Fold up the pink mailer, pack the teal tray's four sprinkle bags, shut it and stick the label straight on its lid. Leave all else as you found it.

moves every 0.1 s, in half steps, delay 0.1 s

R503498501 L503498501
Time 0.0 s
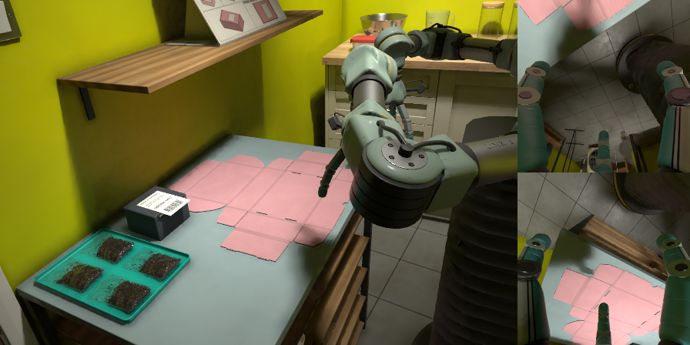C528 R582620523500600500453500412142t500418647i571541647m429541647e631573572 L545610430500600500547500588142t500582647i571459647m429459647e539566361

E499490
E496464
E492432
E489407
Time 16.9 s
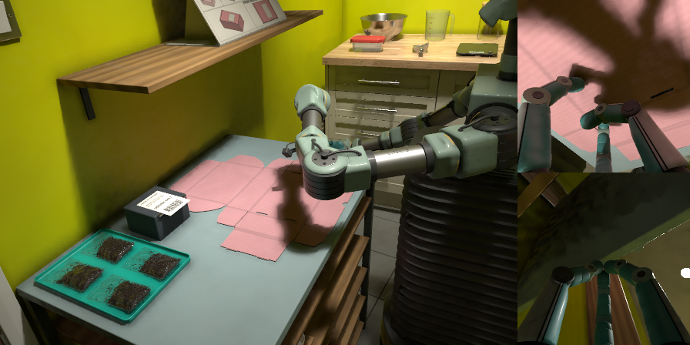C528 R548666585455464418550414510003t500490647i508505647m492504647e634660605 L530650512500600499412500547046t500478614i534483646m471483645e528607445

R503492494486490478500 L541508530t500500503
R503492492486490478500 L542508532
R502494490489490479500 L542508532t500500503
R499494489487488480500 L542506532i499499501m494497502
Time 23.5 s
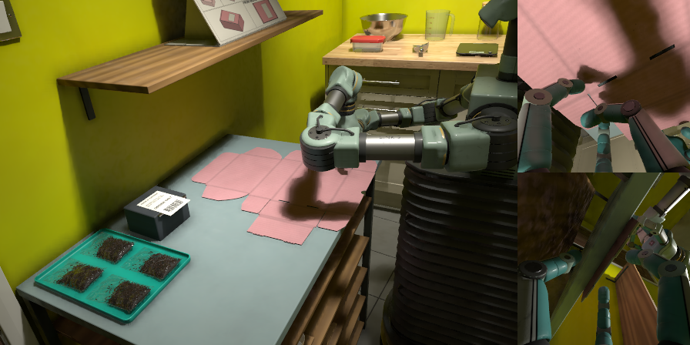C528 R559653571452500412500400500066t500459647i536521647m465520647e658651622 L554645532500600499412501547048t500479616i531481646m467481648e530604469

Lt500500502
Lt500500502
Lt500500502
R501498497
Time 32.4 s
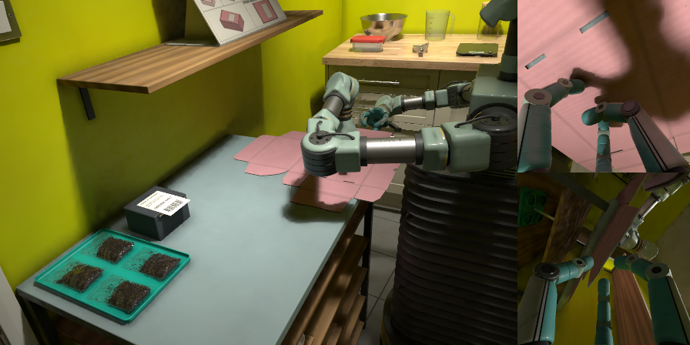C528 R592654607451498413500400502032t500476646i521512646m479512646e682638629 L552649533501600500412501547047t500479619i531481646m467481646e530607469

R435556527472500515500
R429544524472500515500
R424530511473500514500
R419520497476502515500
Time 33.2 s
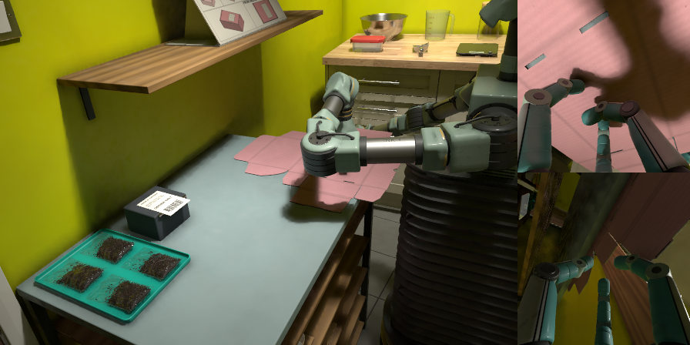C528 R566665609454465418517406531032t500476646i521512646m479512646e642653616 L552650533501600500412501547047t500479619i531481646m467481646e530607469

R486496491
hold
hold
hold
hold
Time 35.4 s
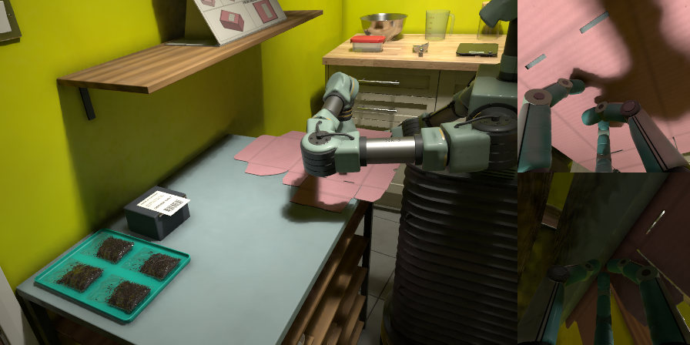C528 R547661582455462419518407533009t500487646i511507647m490506647e636661606 L552650533501600500412501547047t500479620i531481646m467481646e530607469

Rt500504501i496498500m505497500
Rt500504501i496498500m504497500
Rt500505500i495497500
Rt500505498i494497497m507496496
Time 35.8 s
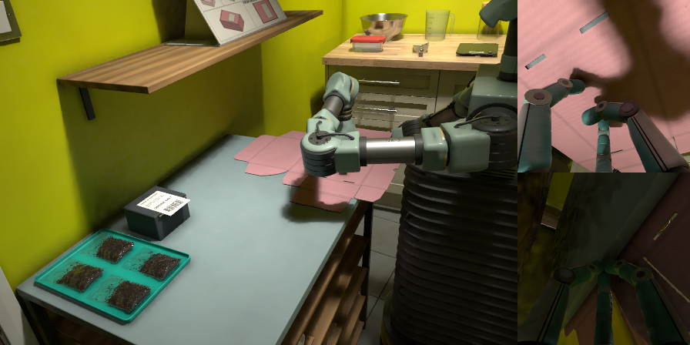C528 R545660579455462419518407533000t500492648i507504648m494504648e636662605 L552650533501600500412501547047t500479619i531481646m467481646e530607469

Rt500515491i481489487m520488486
Rt500525482i470483473m531482472
R500498500t500531476i463479462m538478460
hold
Ri464479463m537478461
R501498497
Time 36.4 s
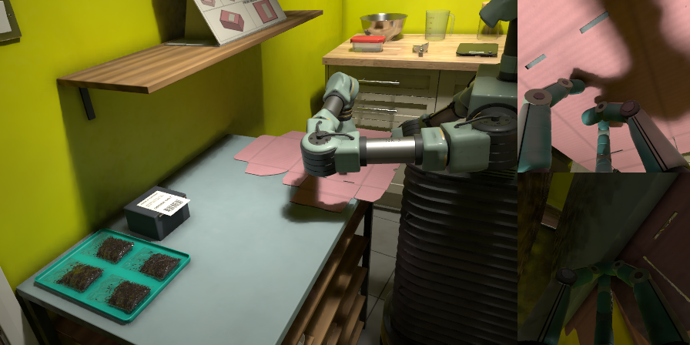C528 R545661580455462419518407533000t500495646i505503646m496503647e635661605 L552650533501600500412501547047t500479619i531481646m467481646e530607469

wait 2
R492484497
R486472494501500502500
R484466495507500512500
R489474497512500523500
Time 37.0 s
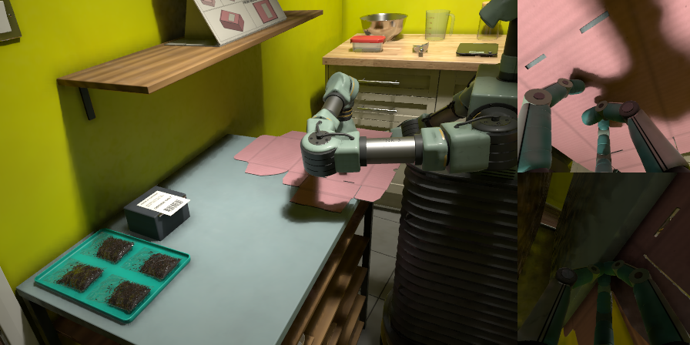C528 R544658579455462419519407533000t500495646i505503646m496503647e634660605 L552650533501600500412501547047t500479620i531481646m467481646e530607469

R494478501517500532500
R496478500518500534500
R497476499520500534500
R499474498520500534500 L500510496500500504500
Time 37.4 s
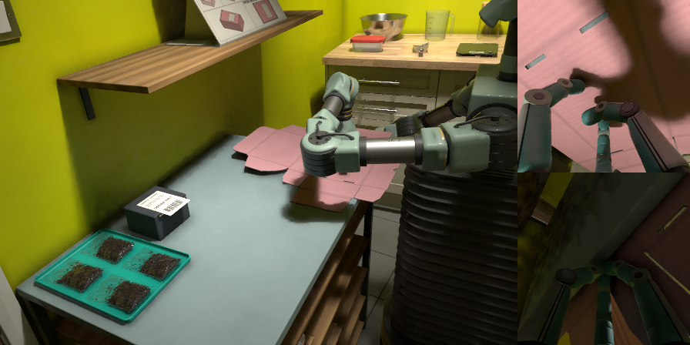C528 R543655579461463416534409525000t500495646i505503646m496503647e629657605 L552650533501600500412501547047t500479619i531481646m467481646e530607469

R501474497520500534500 L502508495505500513500
R503474496518500534500 L505508493509500520500
R503474496518500534500 L507506492511500526500e499488494
R503474496519500535500 L509506491510500528500
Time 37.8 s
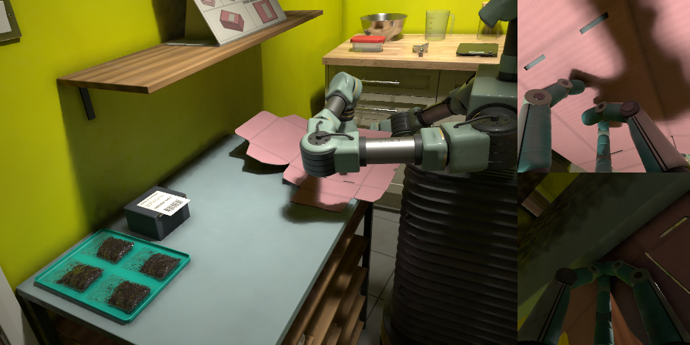C528 R543652580469466411552416514000t500494646i505503646m495503647e624653606 L552649533496600503412495547047t500479619i530481646m467481646e530607468

R503474494520500534500 L508506494510500528500e497476495
R505476493520500534500e485484506 L507508492510500528500
R507476492520500534500 L507508492512500527500t500499499e498476501
R508478494520500534500 L507510492512500527500t500499498
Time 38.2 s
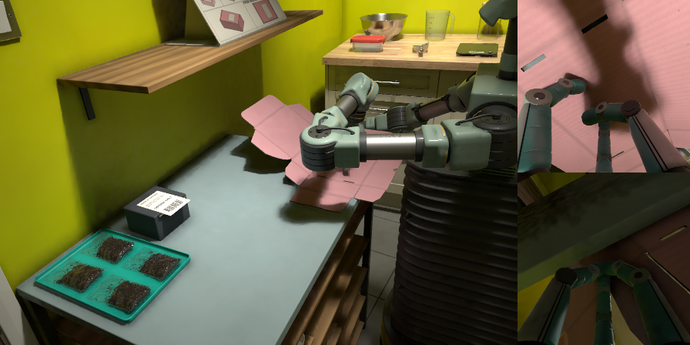C528 R543648579476470408569428505000t500494646i505503646m496503647e620647606 L553648532481597511414478546047t500479619i530482646m467482646e529603467

R508476494520500533500 L505508493512500527500t500499496e503464505
R509478491520500533500e496480509 L506508494512500527500e504460512
R511482492520500533500 L506508494512498527500t500500497e508456519
R511482492520500534500 L506508494512498527500e508456523
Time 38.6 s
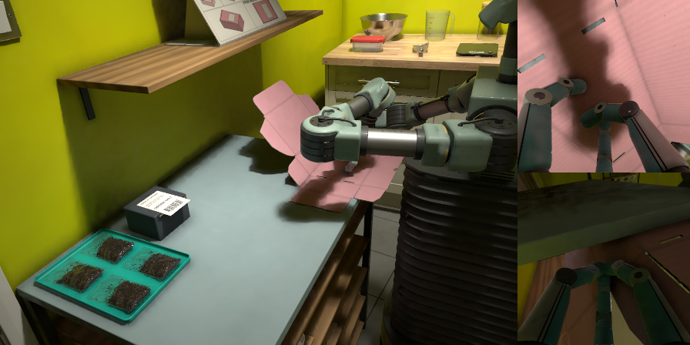C528 R545645578481477405583444497000t500495646i505503646m495503647e620646608 L554648532466592520419460543047t500478616i530483645m467483646e530596467

R513484491519500535500 L506508494512498527500e510454528
R515484490518500534500 L504508495511500526500e511456530
R511490492514502522500 L503508496
R506494494507502510500
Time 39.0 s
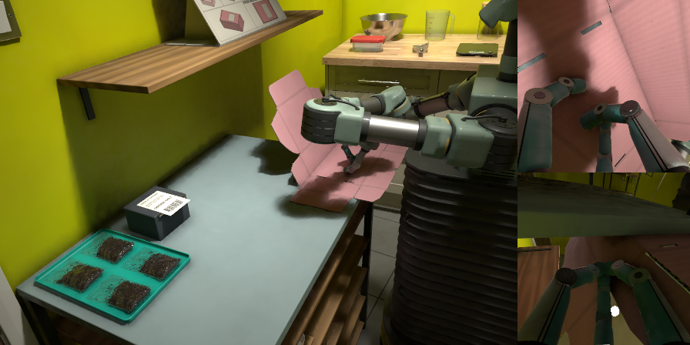C528 R547643577485485402593464492000t500495646i505503646m495503647e621643610 L555647531452583527426445539046t500478614i531484645m467484646e531587472

hold
R502500495 L496506497499498503500
hold
hold
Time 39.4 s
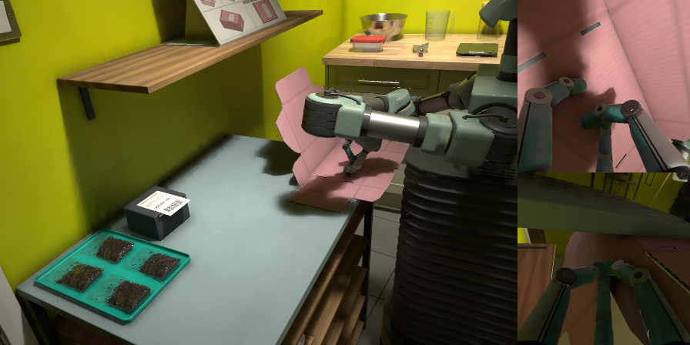C528 R547642577485487402594468490000t500495646i505503646m495503647e622643611 L555647531449582528428442538045t500478614i531484645m468485646e532585473

R505494493507500510500 L501508497501500506500
R511490490514500522500 L503508496506500511500t500500504e507488517
R515488490519500531500 L503508496507500512500e513472525
R515490490520500534500 L503506496505500513500t500501504
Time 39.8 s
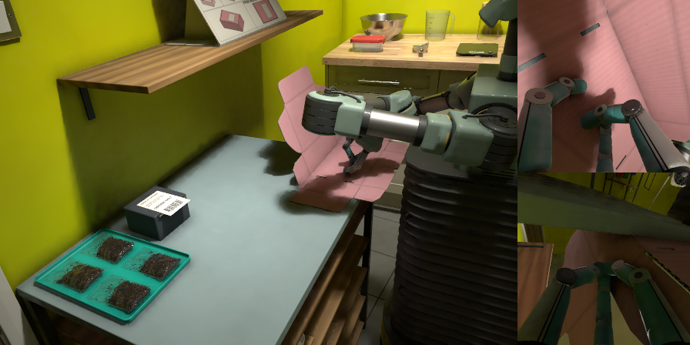C528 R548641577486489402596474489000t500495646i505503646m496503647e623642612 L556647531447580529430439537045t500478615i530484645m468486646e533584475

R515490490520500534500 L501506497
R515492490520500534500
R517492489518502534500
R517494489518502534500
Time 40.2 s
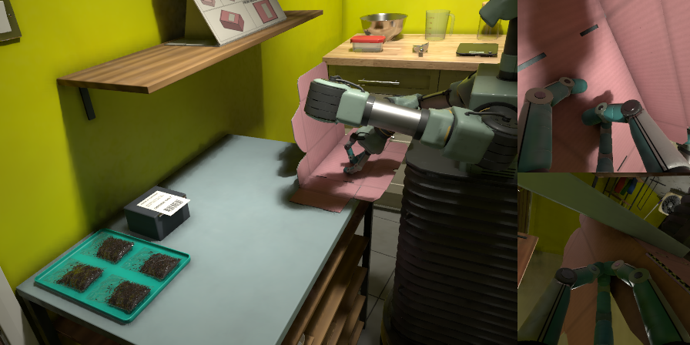C528 R550640575488499401599497488000t500495646i505503646m495503647e625641615 L556647531442576531433435536044t500479619i530484645m468486646e535579478

R519496488520500533500
R519496490520500534500
R521498489520500534500
R519500490519502531500
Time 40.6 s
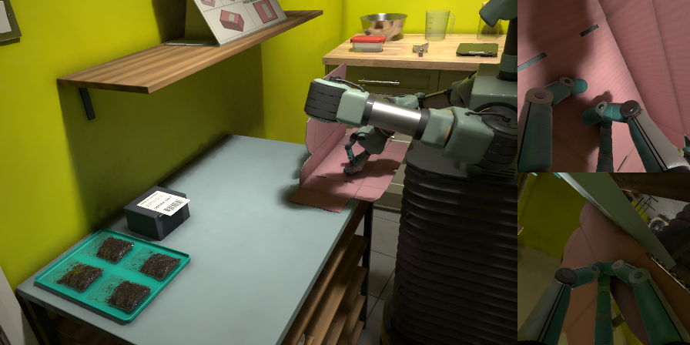C528 R553639574487507401597519489000t500495646i505503646m495503647e629641617 L556647531443576531433435536044t500479619i530485645m468486646e535579478

R514502493513502520500
R507502496506500511500
hold
hold
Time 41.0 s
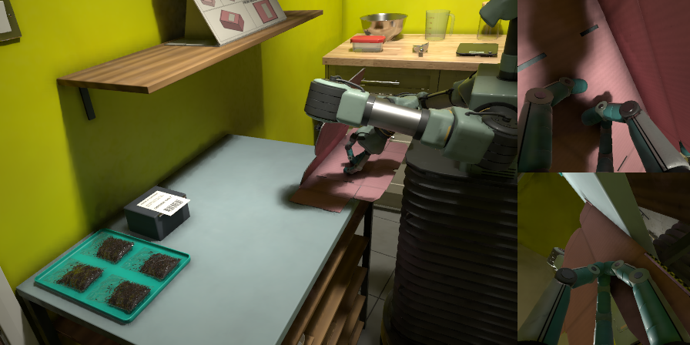C528 R556639573485514402593535491000t500495646i505503646m495503647e633641619 L556647531442576531433435536044t500479619i530485645m468486646e535579478

R501500497
R501500497499502498500
R496500500493502488500
R490502503488500477500
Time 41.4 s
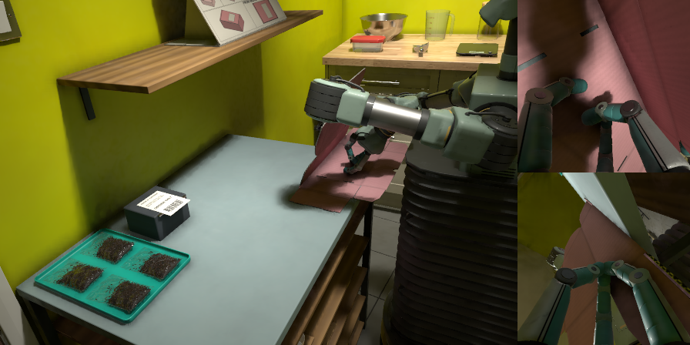C528 R555639573485513402594533490000t500495646i505503646m495503647e633641619 L556647531442576531433435536044t500479619i530485645m468486646e535579478

R487502505482500466500
R485502506480500463500
R483504507479500461500
R483506507479500461500
